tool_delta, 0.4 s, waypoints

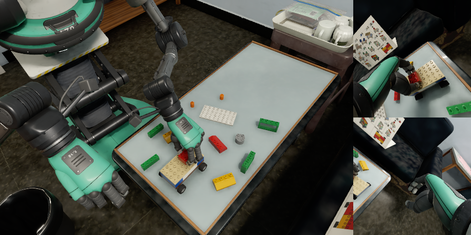R -168 442 201, 0 100 0, 77 0 -63, 29, tips 15 25 124, 24 69 125, 6 69 125, -10 40 66, -22 39 60. L -23 613 377, -3 100 -2, -71 0 70, 25, tips 17 -26 124, 24 -66 125, 7 -66 125, -10 -43 56, -22 -42 51. Camera 699, -6 76 65, 100 8 0

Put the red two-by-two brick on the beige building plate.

R500500501500500500501t500500500m500500500r500500499l501500500 L499501506500499499485t504462484i497520493m499518492r500500500l501501501
